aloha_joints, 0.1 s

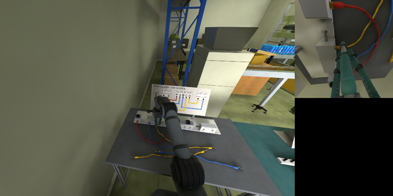R joints -20 3 68 53 -19 69 46, 684 197 70, 0 0 -100, -75 -66 0, 32. Torso joints 855. Base. Camera 27 184 856, 80 14 -58, 17 -99 0
[-0.341, 0.048, 1.188, 0.934, -0.325, 1.197, 0.807, 0.25, 0.855, 0.000, 0.000, 0.000]

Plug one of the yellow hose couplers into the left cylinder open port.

[-0.341, 0.083, 1.033, 1.110, -0.321, 1.171, 0.864, 0.35, 0.855, 0.000, 0.000, 0.000]
